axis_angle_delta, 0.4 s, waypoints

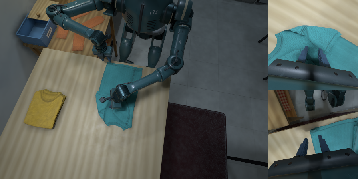R 341 -165 70, -1 7 -100, -9 99 7, 36. L 604 -46 36, 14 -35 -92, -92 -38 0, 34. Base. Camera 774 118 884, -33 -6 -94, -28 96 4

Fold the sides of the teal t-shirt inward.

right position: 0.0 0.0 0.0
left position: -0.9 -2.9 2.6; rotation: -0.08 -0.06 -1.00 4.7
base: 0.0 0.0 0.0
